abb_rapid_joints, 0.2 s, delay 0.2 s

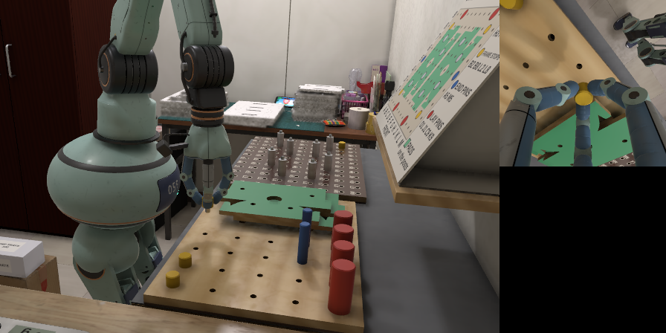R joints 45 21 126 5 31 -157, 277 -277 968, 0 -1 -100, -31 95 -1, 15, tips 0 -14 145, 13 7 146, -15 9 145. Torso joints 320. Base. Camera 500 -1054 1311, -17 93 -32, 98 19 3
MoveAbsJ [44.6,20.6,125.6,5.2,30.6,-157.2], vmax, fine, tool0;
g_MoveTo 14.7;
Set_thumb [0.0,-13.8,145.2];
Set_index [13.2,7.5,145.6];
Set_middle [-14.7,8.8,145.4];
Set_torso [320.2];
Set_base [0.0,0.0,0.0];

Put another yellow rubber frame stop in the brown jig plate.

MoveAbsJ [31.3,13.4,136.2,4.5,27.1,-142.9], vmax, fine, tool0;
g_MoveTo 22.7;
Set_thumb [0.0,12.8,128.3];
Set_index [-20.7,-11.9,116.7];
Set_middle [19.2,-10.4,118.4];
